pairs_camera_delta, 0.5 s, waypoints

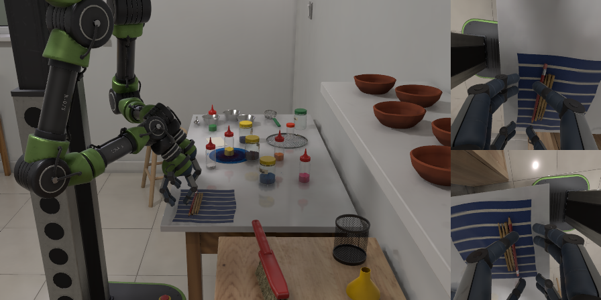R -143 154 1453, 2 93 37, -100 -1 6, 22, tips 0 -20 145, 12 19 146, -12 19 146. L -136 108 1562, 2 93 37, 100 0 -5, 21, tips 0 20 145, 12 -18 146, -12 -19 146. Base. Camera 728, -1 -93 -37

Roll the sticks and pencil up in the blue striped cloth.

R: position x=+1 y=+7 z=+1 grip=+1 thumb thumb_x=+0 thumb_y=+0 thumb_z=+0 index index_x=+0 index_y=+0 index_z=+0 middle middle_x=+0 middle_y=+0 middle_z=+0 | L: position x=-1 y=+8 z=+3 rotation rx=+0.2 ry=+0.2 rz=+0.3 grip=+1 thumb thumb_x=+0 thumb_y=+0 thumb_z=+0 index index_x=+0 index_y=+0 index_z=+0 middle middle_x=+0 middle_y=+0 middle_z=+0 | base forward=+0 left=+0 turn_left=+0.0
